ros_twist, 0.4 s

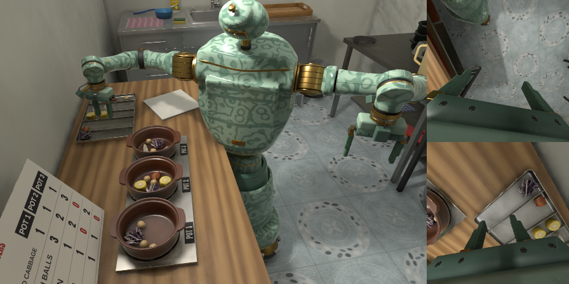R 222 -577 128, 1 0 -100, -4 -100 0, 51. L 400 421 254, 0 0 -100, 0 100 0, 110. Base. Camera 1152 184 794, -77 -23 -60, -28 96 -1

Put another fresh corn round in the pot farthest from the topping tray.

right_twist: {linear: {x: -0.165, y: -0.149, z: -0.006}, angular: {x: -0.01, y: 0.02, z: -0.25}}
right_gripper: {position: 0.051}
left_twist: {linear: {x: 0.000, y: 0.000, z: 0.000}, angular: {x: 0.00, y: 0.00, z: 0.00}}
left_gripper: {position: 0.110}
cmd_vel: {linear: {x: 0.000, y: 0.000}, angular: {z: 0.000}}
